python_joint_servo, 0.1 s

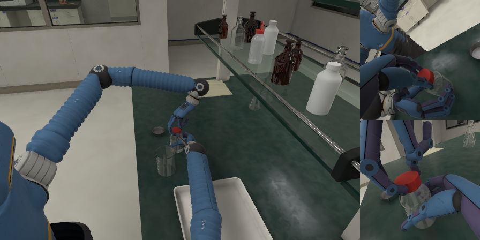R joints 93 -6 -91 75 109 -25 43, 608 518 53, -58 62 -53, 72 69 1, 71, tips 14 -1 144, 23 83 142, 6 88 142, -11 87 137. L joints 137 60 -131 89 135 -111 -132, 643 523 134, 0 0 -100, 92 39 0, 39, tips 26 -40 145, 25 -96 144, 6 -91 143, -9 -23 72. Torso joints 242. Camera 447 -427 846, 16 81 -56, 98 -20 0
right.servo_j([1.620, -0.100, -1.592, 1.316, 1.900, -0.431, 0.743])
right.gripper.move(0.071)
right.move_thumb(0.014, -0.001, 0.144)
right.move_index(0.023, 0.083, 0.142)
right.move_middle(0.006, 0.088, 0.142)
right.move_ring(-0.011, 0.087, 0.137)
left.servo_j([2.388, 1.047, -2.278, 1.551, 2.357, -1.935, -2.298])
left.gripper.move(0.039)
left.move_thumb(0.026, -0.040, 0.145)
left.move_index(0.025, -0.096, 0.144)
left.move_middle(0.006, -0.091, 0.143)
left.move_ring(-0.009, -0.023, 0.072)
torso.move(0.242)

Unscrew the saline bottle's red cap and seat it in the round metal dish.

right.servo_j([1.622, -0.101, -1.594, 1.312, 1.901, -0.434, 0.748])
right.gripper.move(0.056)
right.move_thumb(0.016, 0.032, 0.147)
right.move_index(0.021, 0.060, 0.137)
right.move_middle(0.006, 0.076, 0.140)
right.move_ring(-0.011, 0.079, 0.136)
left.servo_j([2.387, 1.050, -2.278, 1.552, 2.363, -1.928, -2.283])
left.gripper.move(0.023)
left.move_thumb(0.027, -0.074, 0.136)
left.move_index(0.023, -0.078, 0.144)
left.move_middle(0.006, -0.077, 0.141)
left.move_ring(-0.009, -0.023, 0.071)
